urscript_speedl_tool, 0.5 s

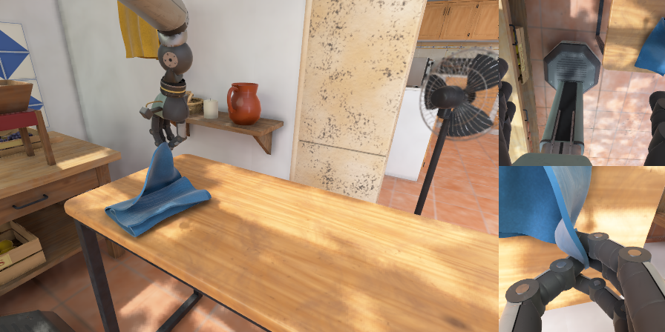R -215 234 694, -21 96 19, -89 -26 36, 0, tips 0 -5 145, 23 -3 144, 0 10 149, -23 -5 143. L -504 -153 847, 0 100 0, 85 0 -52, 126, tips 0 76 145, 23 -74 147, 0 -74 147, -23 -74 147. Camera 1154, 1 39 92, 100 -2 0

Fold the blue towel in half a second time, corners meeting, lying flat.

speedl(in_tool([0.002, 0.016, -0.001, 0.00, 0.00, 0.00]), a=5) # right
rq_move(255) # right
set_thumb([0.000, 0.000, 0.000]) # right
set_index([0.000, 0.000, 0.000]) # right
set_middle([0.000, 0.000, 0.000]) # right
set_ring([0.000, 0.000, 0.000]) # right
speedl(in_tool([0.000, 0.000, 0.000, 0.00, 0.00, 0.00]), a=5) # left
rq_move(0) # left
set_thumb([0.000, 0.000, 0.000]) # left
set_index([0.000, 0.000, 0.000]) # left
set_middle([0.000, 0.000, 0.000]) # left
set_ring([0.000, 0.000, 0.000]) # left
